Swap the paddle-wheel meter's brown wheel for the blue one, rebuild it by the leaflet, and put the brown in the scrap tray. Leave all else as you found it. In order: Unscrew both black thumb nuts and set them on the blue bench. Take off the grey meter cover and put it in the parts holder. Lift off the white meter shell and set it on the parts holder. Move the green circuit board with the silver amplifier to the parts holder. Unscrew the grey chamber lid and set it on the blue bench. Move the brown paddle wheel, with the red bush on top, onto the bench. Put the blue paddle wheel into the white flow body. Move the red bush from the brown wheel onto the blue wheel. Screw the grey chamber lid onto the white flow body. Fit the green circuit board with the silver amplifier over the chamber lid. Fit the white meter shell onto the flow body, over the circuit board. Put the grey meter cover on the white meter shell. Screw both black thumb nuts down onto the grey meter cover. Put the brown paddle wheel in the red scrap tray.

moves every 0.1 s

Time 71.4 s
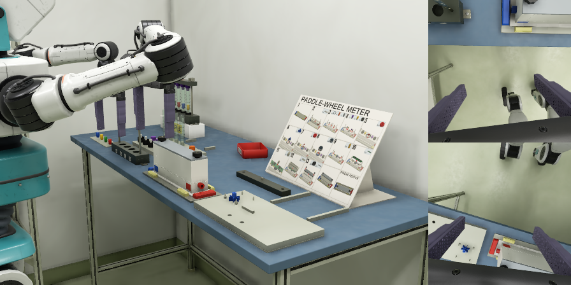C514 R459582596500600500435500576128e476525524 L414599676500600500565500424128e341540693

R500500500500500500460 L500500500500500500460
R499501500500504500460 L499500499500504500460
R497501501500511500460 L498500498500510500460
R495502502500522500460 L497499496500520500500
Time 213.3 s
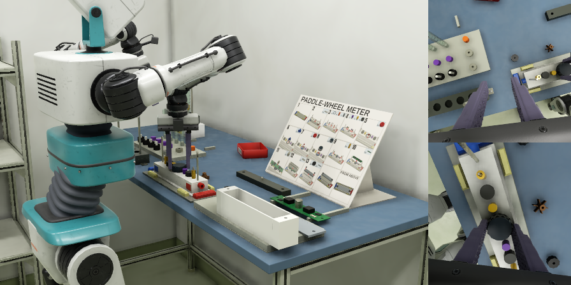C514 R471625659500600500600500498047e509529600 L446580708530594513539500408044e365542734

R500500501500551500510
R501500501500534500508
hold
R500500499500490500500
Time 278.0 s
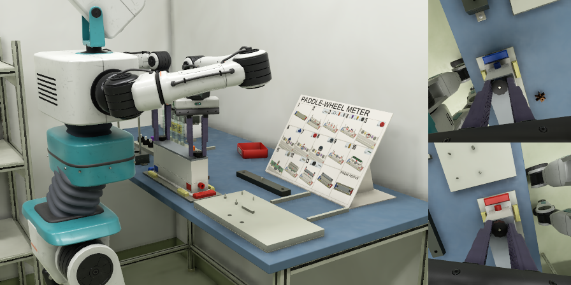C514 R487607633500600500401500484029e523535567 L455608685500600500592500538029e399547734

R500500500500524500500 L500500500500524500500
R500500500500547500500 L500500500500547500500
R500500500500554500500e498492501 L500500500500554500500
R500500500500554500500 L500500500500554500500
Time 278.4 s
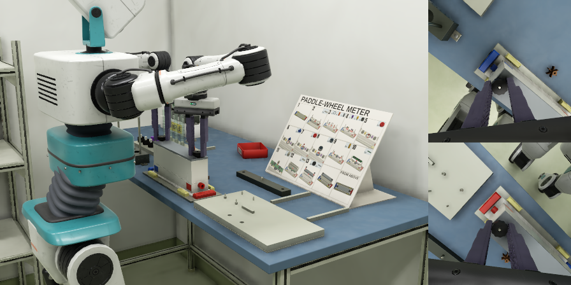C514 R487608633500600500413500548029e523533567 L455608685500600500596500472029e399548734

R500500500500554500500 L500500500500554500500
R500500500500554500500e498493500 L500500500500554500500e500499501
R500500500500554500500 L500500500500554500500
R500500500500555500500 L500500500500555500500
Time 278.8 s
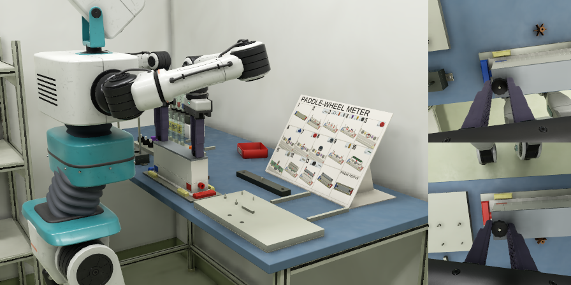C514 R487608633500600500477500597029e522531567 L455608685500600500544500410029e399549734

R500500500500555500500e498491500 L500500500500555500500
R500500500500554500500 L500500499500554500500
R500500500500554500500 L500500499500554500500
R500500500500554500500e497491500 L500500499500555500500
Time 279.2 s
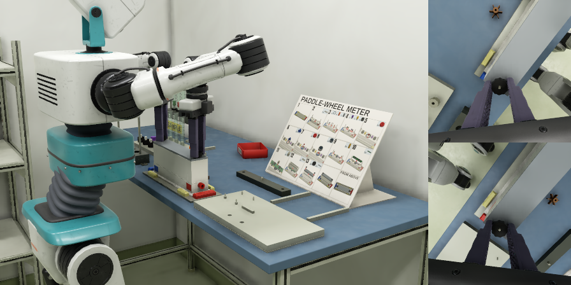C514 R487608633500600500557500582029e521527567 L455608685500600500463500407029e399550734

R500500500500554500500 L500500499500555500500
R500500500500555500500 L500500499500554500500e500499500
R500500500500555500500 L500500499500554500500
R500500500500554500500 L500500499500555500500
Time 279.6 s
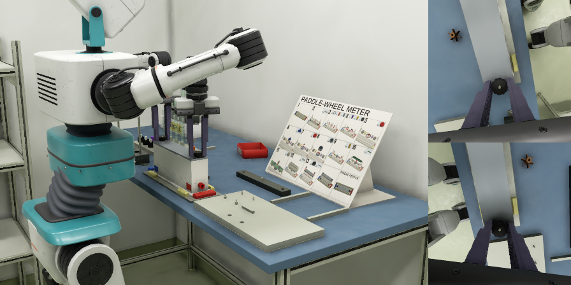C514 R487608633500600500599500513029e520523567 L455608685500600500406500465029e399551734

R500500500500554500500e495489501 L500500499500555500500
R500500500500555500500 L500500499500554500500
R500500500500555500500 L500500499500554500500e500498500
R500500500500554500500 L500500499500555500500
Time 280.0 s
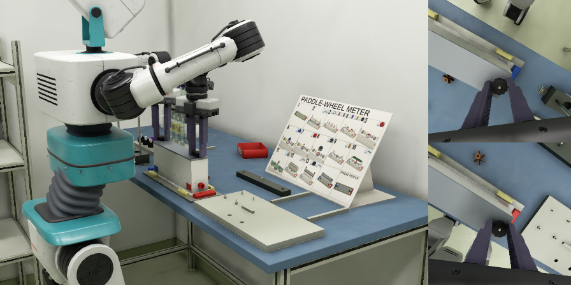C514 R487608633500600500576500434029e518519568 L455608685500600500411500546029e400551734

R500500500500554500500 L500500499500555500500
R500500500500554500500e493487502 L500500499500554500500
R500500500500554500500 L500500499500554500500
R500500500500555500500 L500500499500555500500
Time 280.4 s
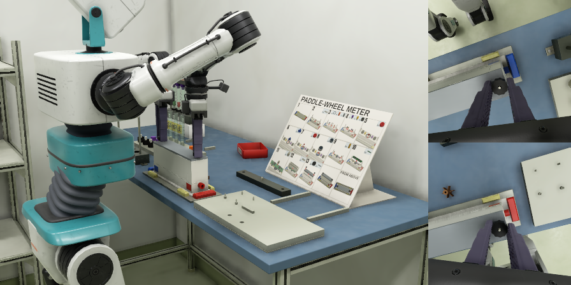C514 R487608633500600500502500400029e515513568 L455608685500600500475500597029e400552734

R500500500500555500500 L500500499500555500500
R500500500500551500510 L500500499500551500510e500499500
R500500500500534500509 L500500499500534500509
R500500500500512500500 L500500500500512500500
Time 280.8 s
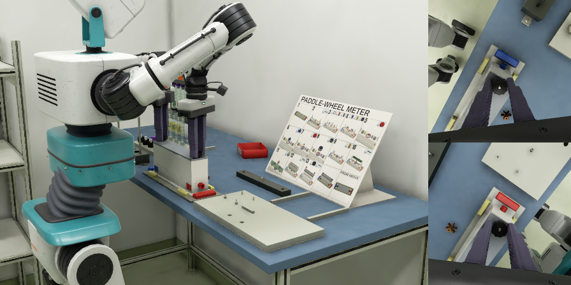C514 R487608633500600500444500417029e512509569 L455608685500600500536500593029e400553734

R500500500500482500500e501502501 L500500500500482500500
R500500500500457500500 L500500500500457500500
R500500500500447500500 L500500500500447500500
R500500500500445500500 L500500500500445500500
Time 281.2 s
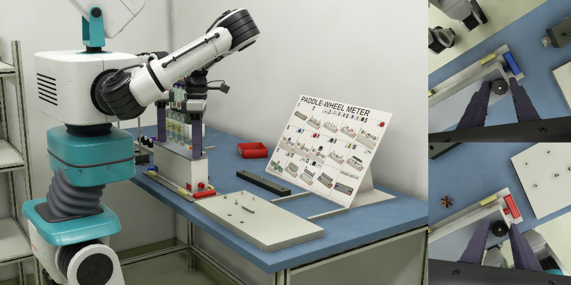C514 R487608633500600500504500400038e515512569 L455608685500600500474500597038e400553734

R501500500500445500500 L500500500500445500500e500496500
R500500500500446500500 L500500500500446500500
R500501500500446500500 L500499500500446500500
R500501500500446500500e504509499 L500500500500446500500
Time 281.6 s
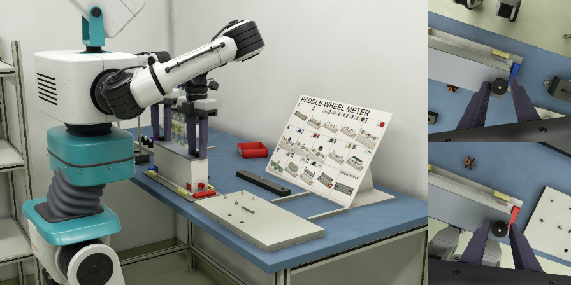C514 R487608633500600500577500436038e518518568 L455608685500600500411500545038e399552734

R500500500500446500500 L500500500500446500500
R500499500500446500500 L500500500500445500500
R500500500500445500500 L500500500500445500500e499496501
R500501500500445500500e503508499 L500500500500446500500
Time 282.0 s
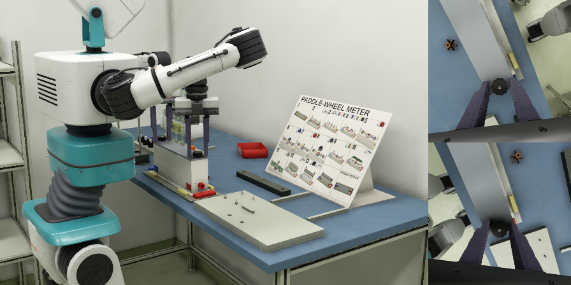C514 R487608633500600500599500515038e519523568 L455608685500600500407500464038e399551734

R500500499500446500500 L500500500500446500500
R500500500500446500500 L500500500500446500500
R500500500500446500500e503508499 L500500500499446500500
R500500500500446500500 L500500500499446500500
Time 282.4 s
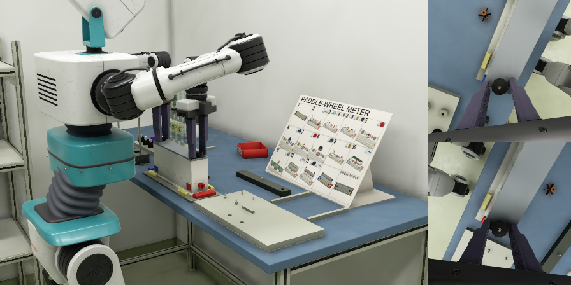C514 R487608633500600500556500583038e521527567 L456608685500600500464500407038e399550734

R500500500500446500500 L500500500500445500500
R500500500500446500500e502507500 L500500499500445500500e501496500
R500500500500446500500 L500500499500446500500
R500500500499445500500 L500500500500446500500
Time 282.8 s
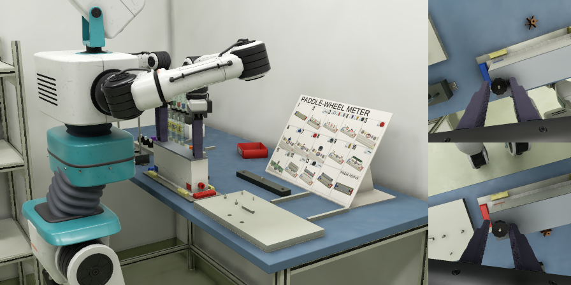C514 R487608633500600500476500597038e522530567 L455608685500600501546500411038e399549734

R500500500500445500500e501506501 L500500501499446500500
R500501500500446500500 L500500501499446500500
R500500500500446500500 L500500500500445500500
R500500500500446500500 L500500499500446500500e500496500
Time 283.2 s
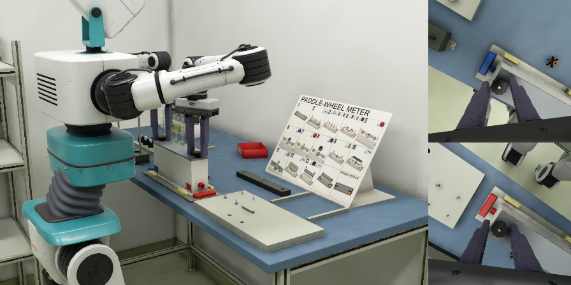C514 R487608633500600500412500547038e523534567 L455608685500600500597500475038e399549734

R500500500500446500500 L500500500500446500500
R500500500500449499487 L500500500500449500487
R500501500500466499500 L500501500500466500500
R500500500500484500500 L500500500500484500500
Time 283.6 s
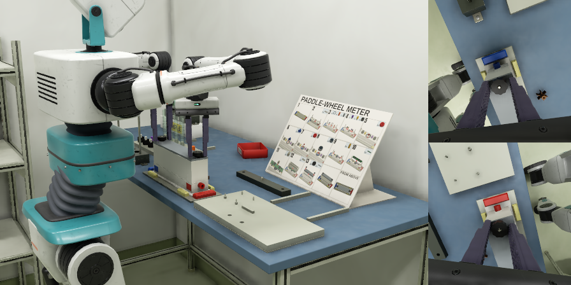C514 R487608633500600500401500486029e523536567 L456608685500600500593500536032e400548734

hold
hold
R500500500500500500500
R500500500500500500494 L500500500500500499494
hold
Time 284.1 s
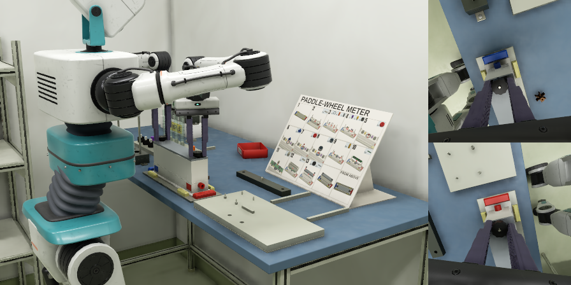C514 R487608633500600500401500484029e523536567 L456608685500600500593500538029e399548734

hold
R500500500500523500500e498493500 L500500500500523500500
R500500500500547500500 L500500500500547500500e498499501
R500500500500554500500 L500500500500554500500
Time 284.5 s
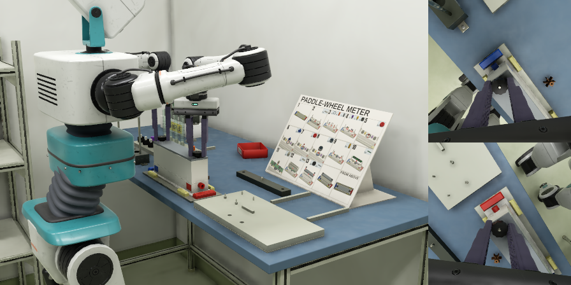C514 R487608633500600500404500529029e523534567 L455608685500600500600500493029e399548734

R500500500500554500500 L500500500500554500500
R500500500500554500500 L500500500500554500500
R500500500500554500500e498492500 L500500500500554500500
R500500500500555500500 L500500500500555500500
